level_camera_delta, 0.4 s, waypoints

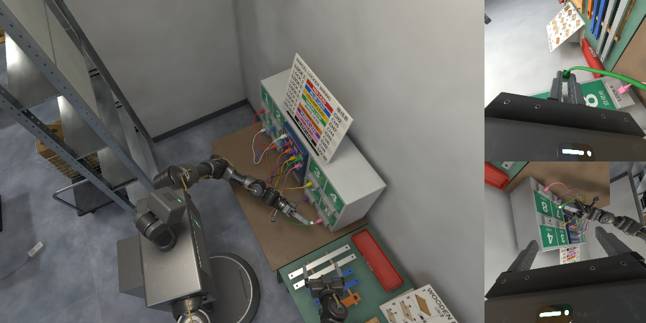R 181 1244 222, -3 57 82, -100 0 -4, 110. L 165 1437 470, 78 12 -61, 16 91 39, 12. Base. Camera 1643, -9 86 49, 100 10 0

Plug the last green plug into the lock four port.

L504473514471481507488 B500500500
